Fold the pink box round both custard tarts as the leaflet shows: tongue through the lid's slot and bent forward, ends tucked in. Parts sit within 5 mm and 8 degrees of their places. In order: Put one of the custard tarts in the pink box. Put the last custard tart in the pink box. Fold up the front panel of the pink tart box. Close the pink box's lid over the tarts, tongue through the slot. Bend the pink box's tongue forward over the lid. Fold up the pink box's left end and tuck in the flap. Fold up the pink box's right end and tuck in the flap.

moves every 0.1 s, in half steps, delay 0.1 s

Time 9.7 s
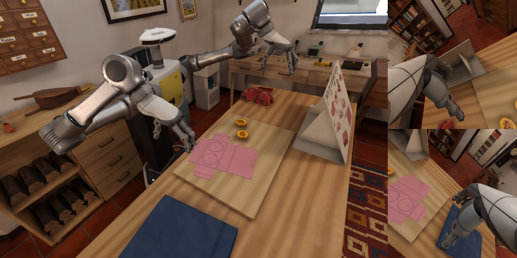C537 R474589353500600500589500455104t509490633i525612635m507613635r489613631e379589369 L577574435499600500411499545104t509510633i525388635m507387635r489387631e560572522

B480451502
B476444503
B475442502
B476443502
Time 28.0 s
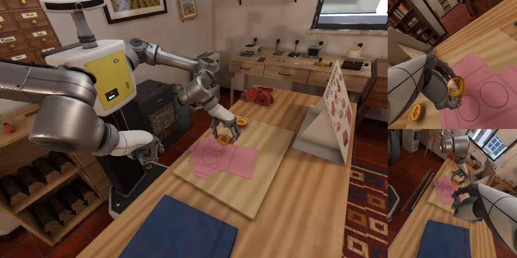C537 R456593333500600500571500570000t527586602i531618631m505544571r489541563e361510325 L520627394500600500410500543053t513485634i525415635m506416636r489456564e508586494

L438514462e481516449
L450522473e483518461
L467524484
L481522491
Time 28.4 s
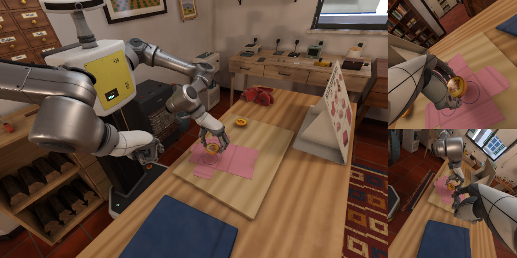C537 R456593332500600500571500570000t527586602i531618631m505544571r489541563e361510325 L506631385500600500410500543053t513485634i525415635m506416636r489456564e504590483

L492512497
L496504500
hold
hold
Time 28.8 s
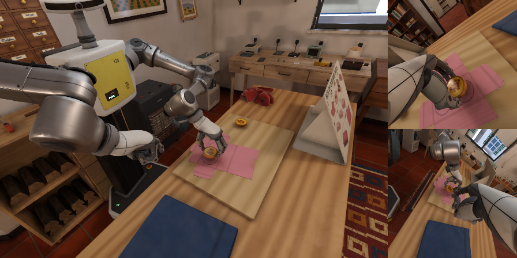C537 R456593333500600500571500570000t527586602i531618631m505544571r489541563e361510325 L504634383500600500410500543053t513485634i525415635m506416636r489456564e503592481

L500506500
L498514498
L498516500
L500514502
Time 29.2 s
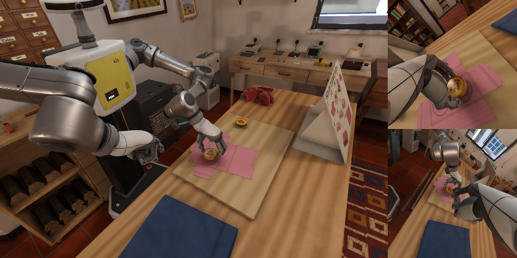C537 R456593333500600500571500570000t527586602i531618631m505544571r489541563e361510325 L504636383500600500410500543053t513485634i525415635m506416636r489456564e503593481

L500512502
L498508502
hold
hold
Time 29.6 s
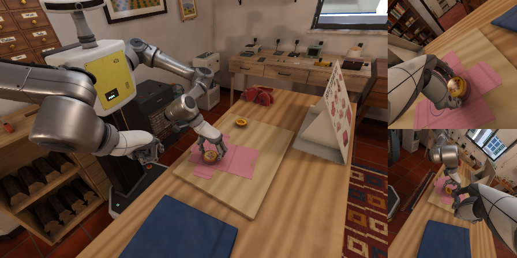C537 R456593333500600500571500570000t527586602i531618631m505544571r489541563e361510325 L504638383500600500410500543053t513485634i525415635m506416636r489456564e502594481

L500498502
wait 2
L496498502
L494498500m501503499r500499499
L494498500
hold
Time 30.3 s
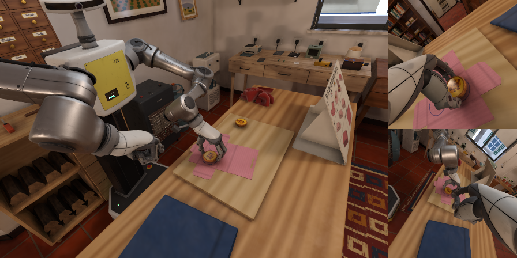C537 R456593333500600500571500570000t527586602i531618631m505544571r489541563e361510325 L504638382500600500410500543053t513485634i525415635m506416636r489455564e502595481

hold
hold
Lt500497500i500502500m500501500
Lt500499500i500500501m499500500
Lt500501500i500499500m500499500
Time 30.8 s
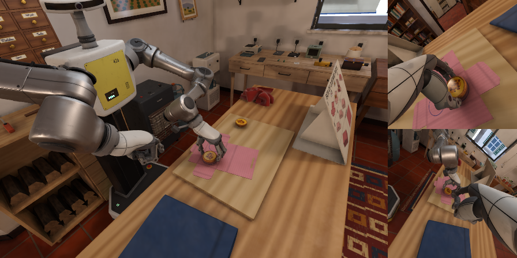C537 R456593333500600500571500570000t527586602i531618631m505544571r489541563e361510325 L504638382500600500410500543054t513485634i526415635m507417635r489455564e502595480

hold
Lt500501500i500499500m501499500
Lt500501500i500498500m500498500
Lt499505500i500495500m500495500
Lt499507500i500492500m500490500r500501504
Lt499508500i500491500m500489500r500501505
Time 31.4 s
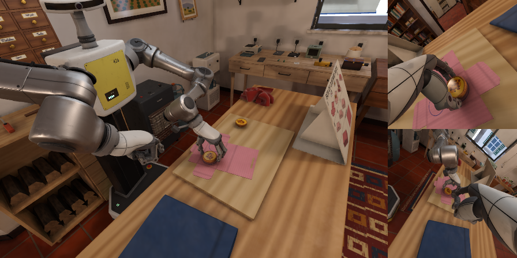C537 R456593333500600500571500570000t527586602i531618631m505544571r489541563e361510325 L504638382500600500410500543058t512487634i526412636m507414635r489455564e502595480

Lr500501505
Lr500501504
hold
hold
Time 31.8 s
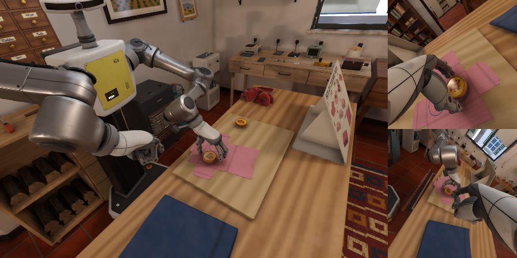C537 R456593333500600500571500570000t527586602i531618631m505544571r489541563e361510325 L504638382500600500410500543077t511496634i526402636m507403635r489456570e502595480

hold
L503480508
L509460517
L524446532e520468525
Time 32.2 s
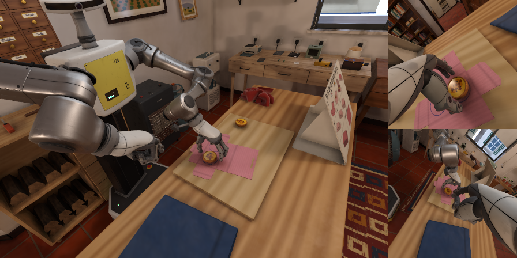C537 R456593332500600500571500570000t527586602i531618631m505544571r489541563e361510325 L504636383500600500410500543078t511496634i526402636m507402635r489457571e502594481

L539444551e527464546
L552452568e528468566
L561462578
L565472582
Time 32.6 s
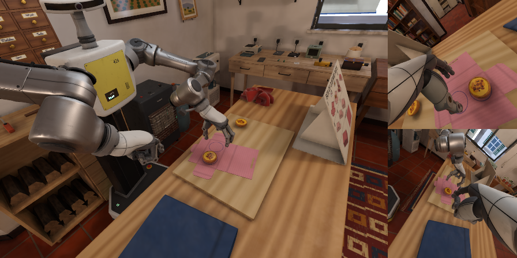C537 R456593333500600500571500570000t527586602i531618631m505544571r489541563e361510325 L513626393500600500410500543078t511496634i526402636m507402635r489457571e507588490

L567480583
L569488587e510482589
L568492589e506480593
L568496589e500484590
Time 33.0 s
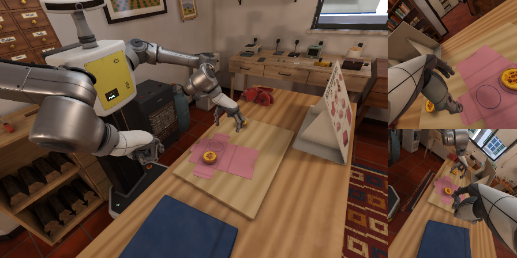C537 R456593333500600500571500570000t527586602i531618631m505544571r489541563e361510325 L527622411500600500410500543078t511496634i526402636m507402635r489457571e510584509

L571500587e495488584
L567508583e491490576
L561514578
L554518570
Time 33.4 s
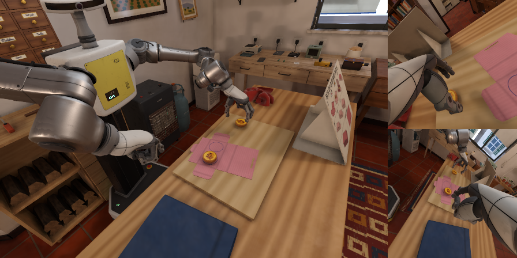C537 R456593333500600500571500570000t527586602i531618631m505544571r489541563e361510325 L541623428500600500410500544078t511496634i526402636m507402635r489457571e509581527

L544520557
L528526536
L515528519
L505520508
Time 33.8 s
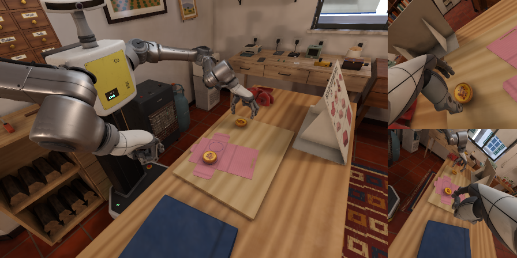C537 R456593333500600500571500570000t527586602i531618631m505544571r489541563e361510325 L549629438500600500410500543078t511496634i526402636m507402635r489457571e506581537

hold
L498498502
hold
hold
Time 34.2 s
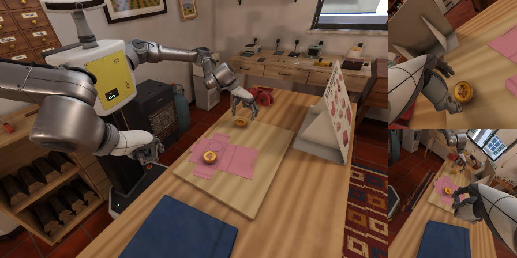C537 R456593333500600500571500570000t527586602i531618631m505544571r489541563e361510325 L550630439500600500410500543078t511496634i526402636m507402635r489457571e506583538

hold
L498520500
L498538500
L498544502
L498534502
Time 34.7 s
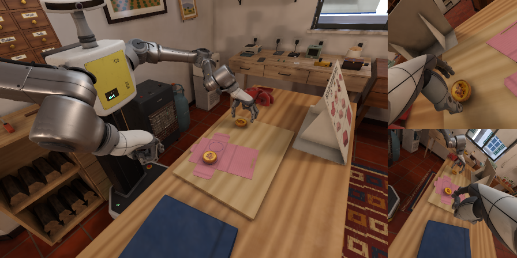C537 R456593333500600500571500570000t527586602i531618631m505544571r489541563e361510325 L549634438500600500410500543078t511496634i526402636m507402635r489457571e505585537

L496518500
hold
L498498502
hold
